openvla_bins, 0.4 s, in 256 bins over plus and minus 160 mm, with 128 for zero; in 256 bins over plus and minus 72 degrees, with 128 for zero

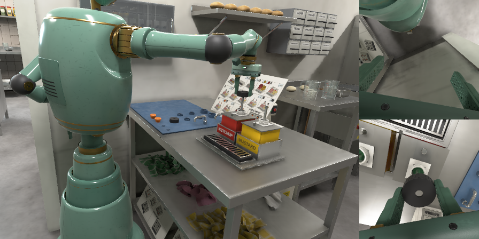R 272 -116 1034, -5 95 32, -85 -20 49, 49. L -560 105 1367, -6 94 33, -98 -11 14, 110. Base. Camera 1271, 5 -95 -32

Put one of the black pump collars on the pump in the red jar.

127 142 130 128 128 128 91 128 128 128 128 128 128 255 128 128 128
